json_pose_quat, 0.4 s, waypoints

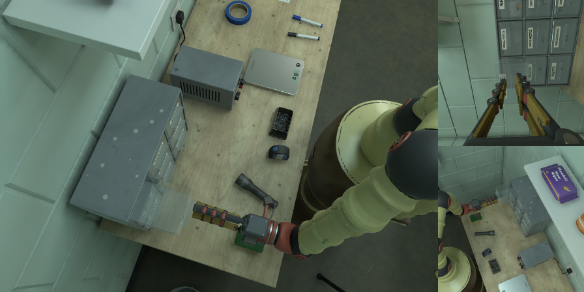R 510 370 252, 100 0 0, 0 0 -100, 21. Camera 444 487 1114, 8 -33 -94, -95 -30 2
{"arm": {"position": [0.510, 0.370, 0.252], "rotation": [0.499, -0.502, 0.500, -0.499], "gripper": 0.021}}

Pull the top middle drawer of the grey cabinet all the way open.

{"arm": {"position": [0.527, 0.284, 0.251], "rotation": [0.499, -0.499, 0.501, -0.500], "gripper": 0.026}}
